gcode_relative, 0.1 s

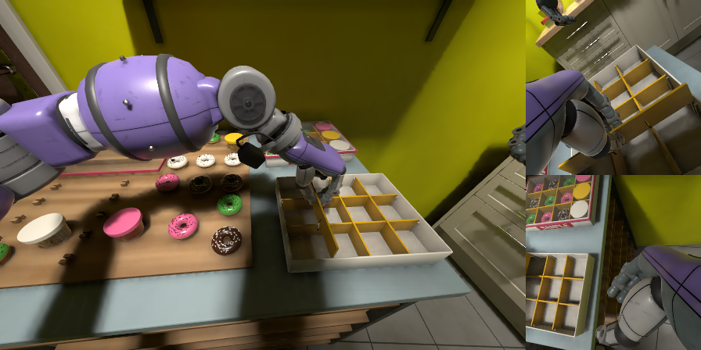R 411 -440 181, -41 68 -61, 81 -3 -59, 39, tips 15 20 124, 21 74 125, 4 74 125, -12 75 122. L 441 -123 66, 0 -10 -99, 3 99 -10, 0, tips 15 -42 123, 23 -55 125, 6 -54 124, -10 -42 56. Base. Camera 222 -6 319, 76 -5 -65, -7 -100 0

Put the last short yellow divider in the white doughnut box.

G4 P0
